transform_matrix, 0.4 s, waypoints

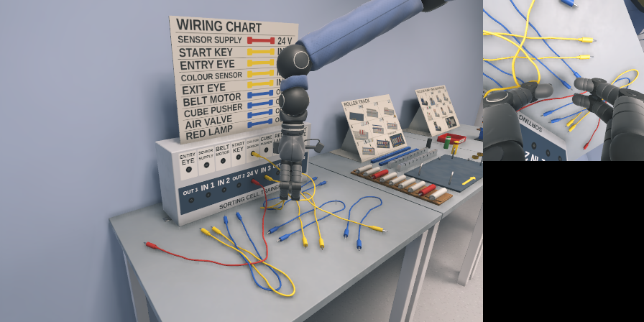R 635 -326 110, -5 9 -99, -48 87 11, 32, tips 0 -28 159, 15 26 160, -15 26 160. Base. Camera 294 329 493, 58 -74 -36, -79 -61 -1
matrix: -0.876 -0.480 -0.054 0.635 -0.483 0.871 0.092 -0.326 0.003 0.107 -0.994 0.110; gripper: 0.032; thumb: 0.000 -0.028 0.159; index: 0.015 0.026 0.160; middle: -0.015 0.026 0.160
base: 0.000 0.000 0.000

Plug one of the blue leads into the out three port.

matrix: -0.774 -0.627 -0.086 0.619 -0.633 0.769 0.094 -0.277 0.007 0.127 -0.992 0.047; thumb: 0.000 -0.027 0.159; middle: -0.015 0.027 0.160
